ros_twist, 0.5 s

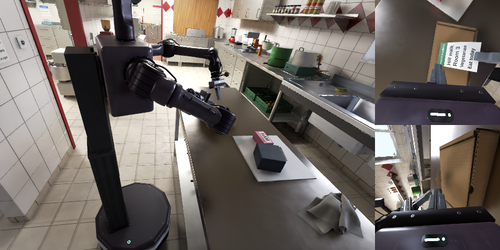R 548 25 149, 91 9 -40, -40 -4 -91, 0. L 641 83 147, 8 -42 -91, -98 -19 0, 0. Base. Camera -72 -754 604, 42 73 -54, 89 -45 8

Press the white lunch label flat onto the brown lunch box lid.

right_twist: {linear: {x: -0.007, y: -0.005, z: -0.073}, angular: {x: -0.01, y: 0.00, z: 0.01}}
right_gripper: {position: 0.001}
left_twist: {linear: {x: -0.003, y: -0.087, z: -0.034}, angular: {x: 0.00, y: 0.00, z: 0.00}}
left_gripper: {position: 0.000}
cmd_vel: {linear: {x: 0.000, y: 0.000}, angular: {z: 0.000}}
